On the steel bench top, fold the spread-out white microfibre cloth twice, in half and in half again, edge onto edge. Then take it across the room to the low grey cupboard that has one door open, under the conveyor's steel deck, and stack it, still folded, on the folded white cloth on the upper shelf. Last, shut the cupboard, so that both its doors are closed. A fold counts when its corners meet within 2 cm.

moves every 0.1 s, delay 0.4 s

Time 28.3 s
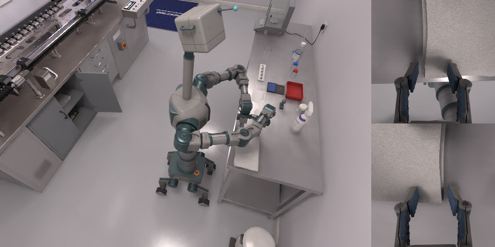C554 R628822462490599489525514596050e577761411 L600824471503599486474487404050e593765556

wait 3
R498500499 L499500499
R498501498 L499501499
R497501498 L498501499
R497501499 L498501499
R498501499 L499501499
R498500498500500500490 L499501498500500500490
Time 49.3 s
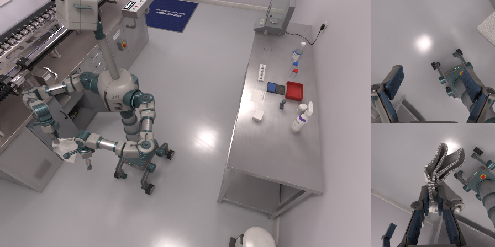C554 R306770412501596470491530595012e254748483 L353784382475596485446500584094e443745383

B512487444
B513486438
B513485433
B514484429
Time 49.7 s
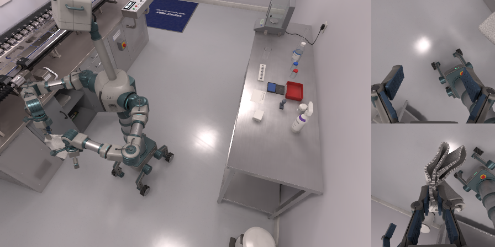C554 R291770421498595470503530595012e248748497 L334784386474596488457500590094e424745376

B515483426
B516482423
B516482421
B516482419
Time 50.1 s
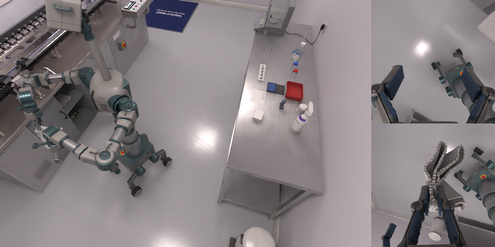C554 R272770436493595471518530594012e241748521 L309784394472596492472500596094e392745369

B516481418
B516480418
B516481418
B517481418
